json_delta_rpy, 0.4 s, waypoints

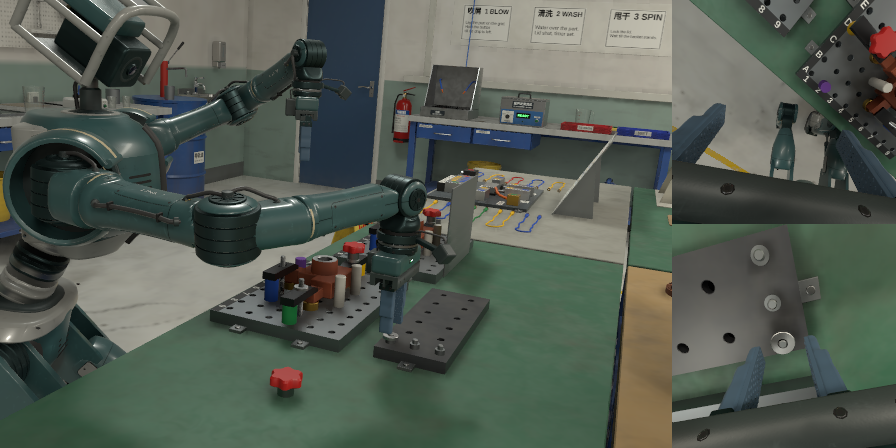R 567 -240 58, 0 0 -100, -47 -88 0, 40. L 425 225 263, 0 0 -100, 0 -100 0, 110. Base. Camera 376 -1268 467, 8 97 -24, 100 -7 7

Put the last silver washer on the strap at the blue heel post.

{"right": {"position": {"x": 0.1, "y": 0.2, "z": -14.7}, "rotation": {"roll": 0.0, "pitch": -0.1, "yaw": 0.0}}, "left": {"position": {"x": 0.0, "y": -0.1, "z": 0.0}}}
